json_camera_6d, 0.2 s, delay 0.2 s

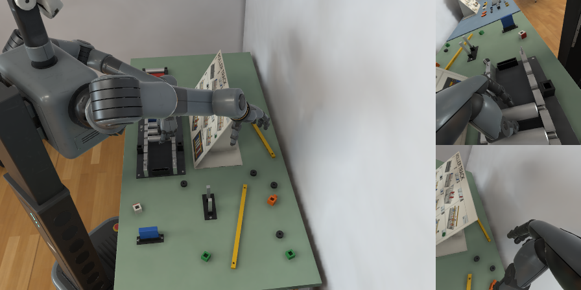R 87 -42 1200, -1 69 72, 67 -53 52, 96, tips 17 -13 122, 29 106 123, 6 107 125, -18 107 121. L -230 -32 1558, -28 58 76, -37 -80 48, 12, tips 16 -27 123, 25 -66 125, 6 -45 63, -14 -43 57. Base. Camera 1932, 1 -69 -72
{"right": {"position": [0.087, -0.042, 1.200], "rotation": [-0.745, -0.487, 0.456, 0.668, -0.535, 0.518], "gripper": 0.096, "thumb": [0.017, -0.013, 0.122], "index": [0.029, 0.106, 0.123], "middle": [0.006, 0.107, 0.125], "ring": [-0.018, 0.107, 0.121]}, "left": {"position": [-0.230, -0.032, 1.558], "rotation": [-0.885, 0.149, -0.442, -0.372, -0.797, 0.476], "gripper": 0.012, "thumb": [0.016, -0.027, 0.123], "index": [0.025, -0.066, 0.125], "middle": [0.006, -0.045, 0.063], "ring": [-0.014, -0.043, 0.057]}, "base": [0.000, 0.000, 0.000]}

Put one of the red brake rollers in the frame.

{"right": {"position": [0.087, -0.042, 1.200], "rotation": [-0.745, -0.487, 0.456, 0.668, -0.535, 0.518], "gripper": 0.096, "thumb": [0.017, -0.013, 0.122], "index": [0.029, 0.106, 0.124], "middle": [0.006, 0.107, 0.125], "ring": [-0.018, 0.107, 0.121]}, "left": {"position": [-0.237, -0.086, 1.554], "rotation": [-0.892, 0.164, -0.421, -0.379, -0.780, 0.499], "gripper": 0.014, "thumb": [0.017, -0.025, 0.123], "index": [0.025, -0.067, 0.125], "middle": [0.006, -0.044, 0.068], "ring": [-0.014, -0.042, 0.062]}, "base": [0.000, 0.000, 0.000]}
